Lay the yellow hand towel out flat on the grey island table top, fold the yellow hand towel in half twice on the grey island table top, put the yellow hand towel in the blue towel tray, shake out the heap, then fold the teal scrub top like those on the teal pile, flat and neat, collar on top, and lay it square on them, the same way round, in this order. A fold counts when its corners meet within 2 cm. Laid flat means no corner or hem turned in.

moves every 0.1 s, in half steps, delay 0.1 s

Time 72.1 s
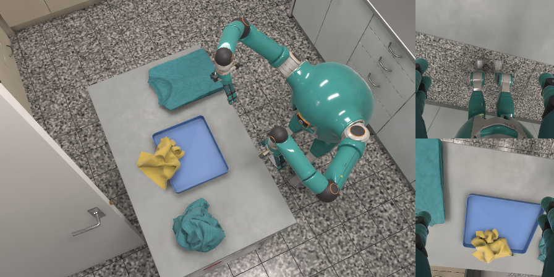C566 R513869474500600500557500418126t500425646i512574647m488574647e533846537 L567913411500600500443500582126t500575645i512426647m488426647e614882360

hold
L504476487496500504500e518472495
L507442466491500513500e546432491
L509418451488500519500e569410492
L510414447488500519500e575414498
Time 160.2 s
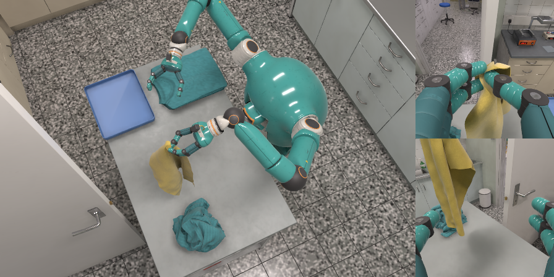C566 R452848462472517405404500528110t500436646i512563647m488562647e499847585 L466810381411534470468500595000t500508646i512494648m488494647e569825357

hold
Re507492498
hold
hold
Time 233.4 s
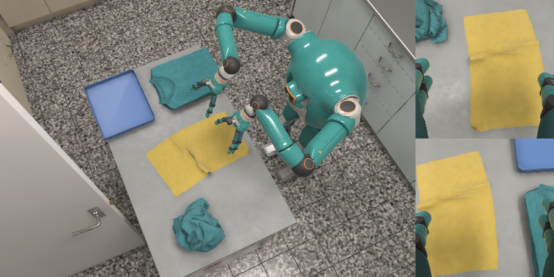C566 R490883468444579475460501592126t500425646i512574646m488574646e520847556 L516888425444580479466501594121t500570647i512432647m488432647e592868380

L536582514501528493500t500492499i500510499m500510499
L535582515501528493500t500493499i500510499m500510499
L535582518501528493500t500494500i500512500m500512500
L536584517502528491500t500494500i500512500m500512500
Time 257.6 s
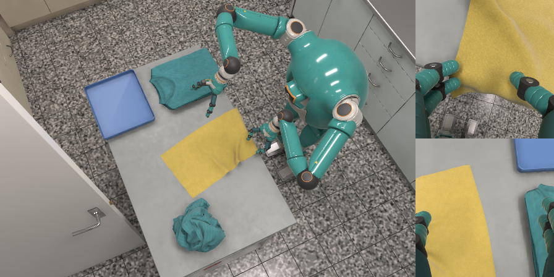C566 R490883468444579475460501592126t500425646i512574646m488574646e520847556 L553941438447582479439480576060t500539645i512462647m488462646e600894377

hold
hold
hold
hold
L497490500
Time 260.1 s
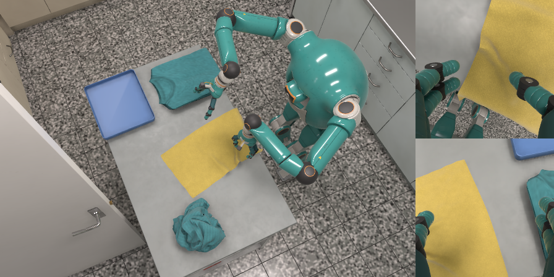C566 R491888466447583482475505597125t500429646i512571647m488571647e519848551 L537922423490599488420499560058t500538645i512463647m488463646e595876378

R507530490496532483500t500506500m500493500 L494498489504464501500t500499500i500501500m500500501
R507530490496532483500t500503500i500501500m500499500 L494498489503466500500m500501500e501484499
R505530491496530483500t500503501i500498501m500496501 L494498486504466498500i500501500m500501500e503474497
R505530491494530483500t500502499i500493499m500495499 L494496486506466500500
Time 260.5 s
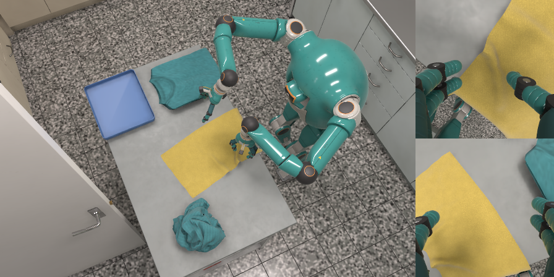C566 R493895464456589492503510599111t500437646i512565647m488564647e519852542 L535922420494599489406498534053t500535645i512465647m488465647e595874378

R507532490494532483500t500508499i500490499m500490499 L494500489506466500500t500499500
R507530490496532483500t500509499i500490499m500490499 L494498489503466500500m500501500
R507530490496530483500t500508500i500489500m500488500 L494496489503466500500
R507530490495530485500t500506500i500494500m500494500 L494496489506466500500t500496500i500504500m500503500
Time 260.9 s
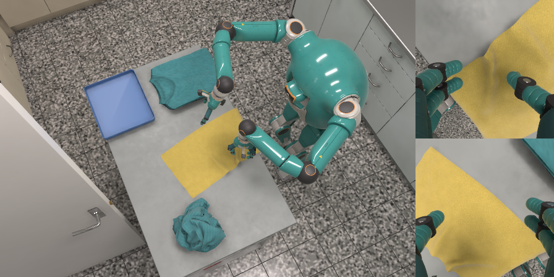C566 R494902462466594498527512595092t500444646i512554646m488554646e518856537 L534921418497600491400497508052t500535645i512466647m488466646e595873377

R508530491495532485500t500505500i500495500m500495500 L494498489506466500500t500499500i500502500m500502500
R507530490496532483500t500506500i500495500m500495500 L495498487504466498500t500496499i500504499m500503499
R507532490496530483500t500507500i500491500m500491500 L497500489503466500500t500499500i500501500m500501500
R505532491495532485500t500508500i500495500m500495500 L495500490503466500500t500500501
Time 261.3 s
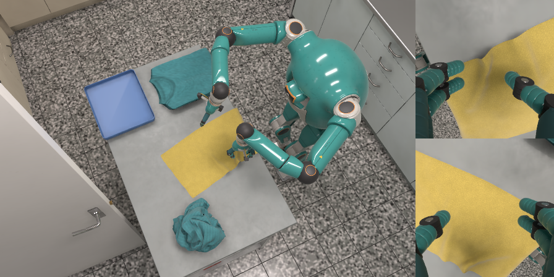C566 R496909460478598501550510586078t500451646i512546646m488547646e519860532 L533921415499600494402498483046t500532645i512469646m488468646e595874377

R507530493495532485500t500508500i500492500m500492500 L494500489506464500500t500500501
R505528491495532485500t500507500i500495500m500495500 L495498487506466500500m500501500
R507532490495530482500t500508500i500491500m500491500 L495498487504466498500m500500501
R507532490495530482500t500501500i500499500m500499500 L495496487503466500500i500501500m500502500
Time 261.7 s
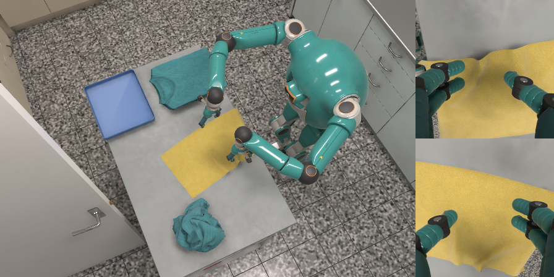C566 R498915458490600502570505571061t500460646i512538646m488539646e519865530 L532921413500600497409499458046t500532646i512469647m488468646e595874377

R504528493495530485500t500507499i500494500m500494500 L494498489503468500500
R501518496497518492500t500505500i500495500m500495500 L497498492503480500500
R501506499500506497500
Rt500503500
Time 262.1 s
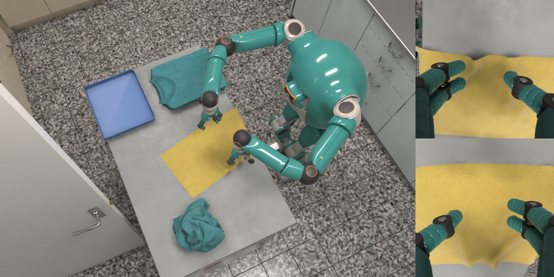C566 R499920457500600500581500558049t500467645i512532647m488533647e519868528 L531920411501600500419501442045t500532646i512470647m488470647e596874377

Rt500510498i500493499m500493499
Rt500503500i500498500m500498500 L500502500500500500500 B501500500
Rt500499500 B507501500
B519502500
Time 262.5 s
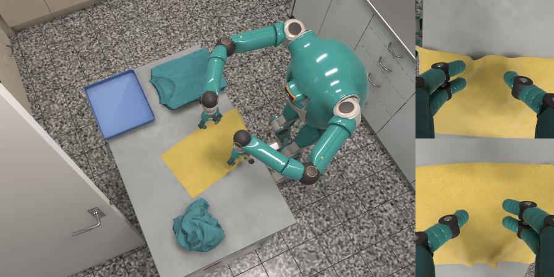C566 R499920457500600500581500558039t500472645i512528646m488528646e518868528 L531920411501600500419501442045t500531646i512470647m488470647e595874376

Ri500502500 B534502500
Ri500501500m500501500 B546503499
B555504499
B560505499
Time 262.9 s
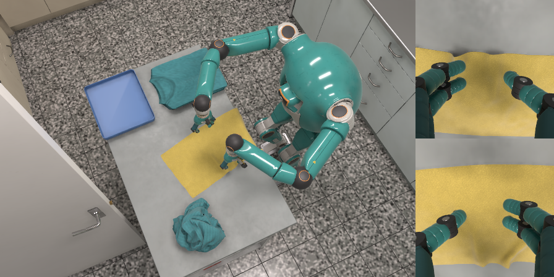C566 R485920449500600500581500558043t500469645i512530647m488529647e502868520 L517920404501600500419500442045t500531646i512470647m488470647e579874368

B562505499
B560504499
B555504499
B546503500
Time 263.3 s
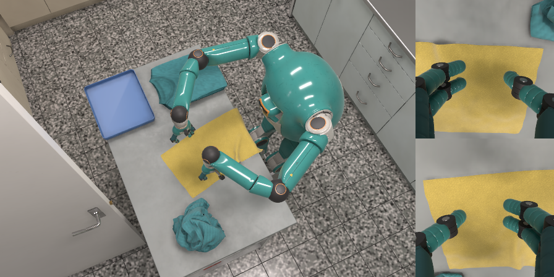C566 R461920437500600500582500558044t500469645i512530647m488530647e479868508 L493920391501600500419501442045t500531646i512470647m488470647e556874355

B534503500
L506496503 B521502500
hold
hold
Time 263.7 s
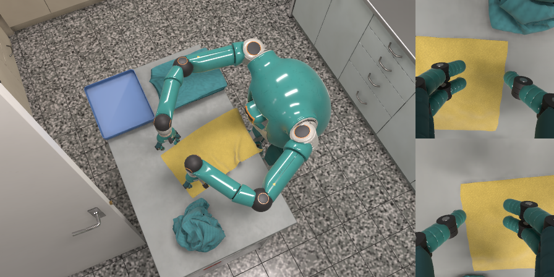C566 R449920431500600501582500558044t500469645i512530647m488530647e470868502 L481921385501600500419501442045t500531646i512470647m488470647e546874350

R503502503 L504502504 B500500500
R500534497 L503534500
R494572492 L498570496
R497588492 L501586496
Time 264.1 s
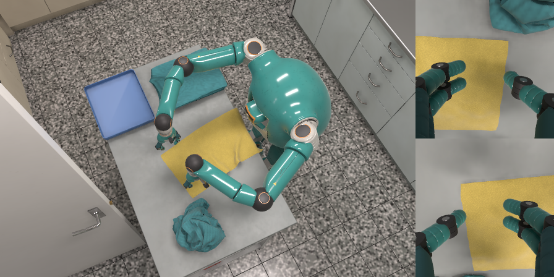C566 R450922431499600500582500558044t500469645i512530647m488530647e470869502 L482923385501600500419500442045t500531646i512470647m488470647e547875350

R500576494 L504576498
R501554499 L504556501
R501532499 L500534500
R500522497 L499520499
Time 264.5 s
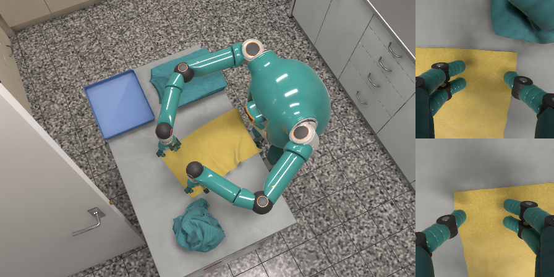C566 R449939430500600500582500558044t500469645i512530647m488530647e471878501 L482939385501600500419501442045t500531646i512470647m488470647e548884350

R500522500 L501518499
hold
R500502500 L500504500
hold
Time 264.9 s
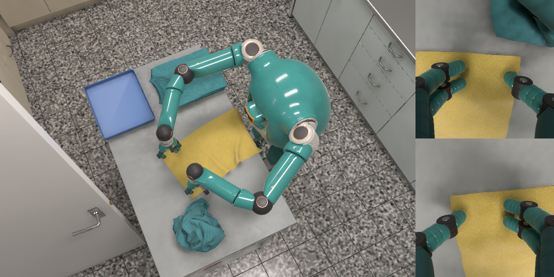C566 R449943429500600500582500558044t500469645i512530647m488530647e471879501 L482942384501600500419501442045t500531646i512470647m488470647e548885350

hold
hold
R500502500 L500502500
R500504500
R500506500 L500504500
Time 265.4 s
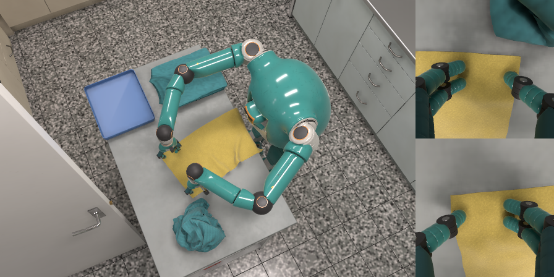C566 R449943429500600500582500558044t500469645i512530647m488530647e471879501 L482943384501600500419501442045t500531646i512470647m488470647e548885350

R500506500 L500506500
L500506500
R500504500 L500504500
R500506500 L500506500
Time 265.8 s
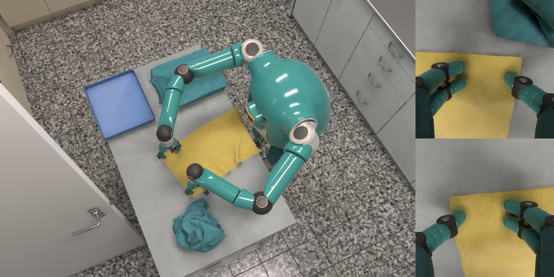C566 R449944429500600500582500558044t500469645i512530646m488530647e471880501 L482944384501600500419501442045t500531646i512470647m488470647e548886350

hold
L500506500t500500499
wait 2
Ri500501501 Lt500499500
R499504501
R492504506500502500500 L487504502500502500500
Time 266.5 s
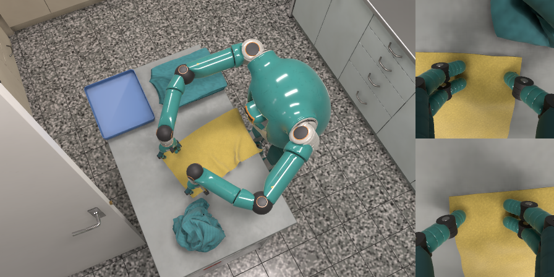C566 R449944429500600500582500558044t500469645i512530646m488530646e471880500 L482944385501600500419501442044t500531645i512470646m488470646e548886350

R483504509500506500500t500500501 L475504504500504500500i500501500
R478504512500506500500 L468504506500506500500
R478504512500506500500 L468504506500508500500
R479506514500506500500 L468504506499508501500t500501501
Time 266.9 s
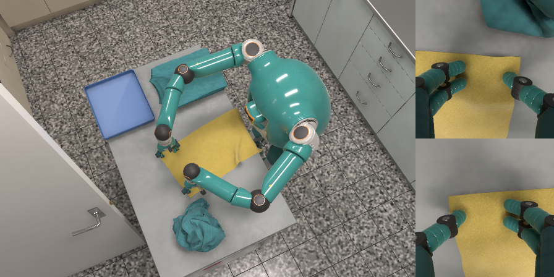C566 R447944431500600500583500555044t500469646i512530647m488530646e471880501 L477944385501600500417501445043t500530645i512470646m488470646e544886354

R479506514500506500500 L469504504499506501500
R478506515500506500500 L468504506500506500500t500502501m500500501
R478506512500508500500 L468504506500506500500
R478506512500508500500t500499500 L468504506500506500500
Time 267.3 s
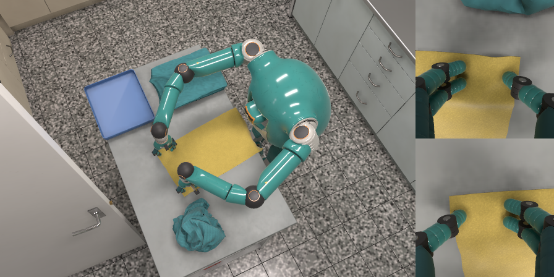C566 R442944433500600500586500551044t500469646i512530647m488530646e470880502 L471944386501600500414501449043t500530645i512470646m488470647e539885359

R479506514500506500500 L468504506501506501500
R479506514500506500500 L468504506501506501500t500502500i500499500
R479506514500506500500 L468504506499506501500
R479506511501506501500t500500499 L469504502499506501500
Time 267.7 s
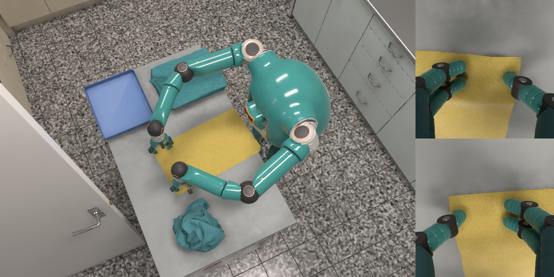C566 R438944436500600500588500547044t500469646i512531647m488530646e470880503 L465944388501600500412501452044t500531646i512470646m488470647e534885364

R479506508501506501500i500499500 L470504500500506500500
R479506505500504500500 L470504500500506500500m500501499
R479506505500504500500 L472504501499506501500
R479506505500504500500i500499500 L472504501
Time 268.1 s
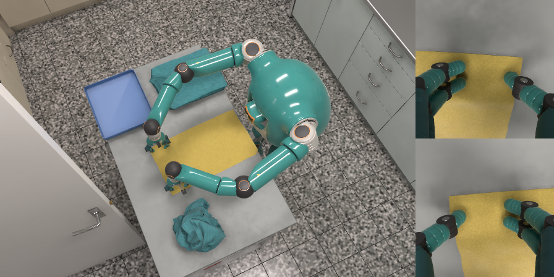C566 R434944437500600500590500544044t500469645i512530647m488530646e470880502 L459944388501600500410501456044t500531645i512470646m488470647e530884369

R480506504500504500500 L470504500500504500500t500501501
R479504505499506501500t500500501 L470504500500506500500i500501500
R480504504 L475504501
R486506504500502500500 L483504501
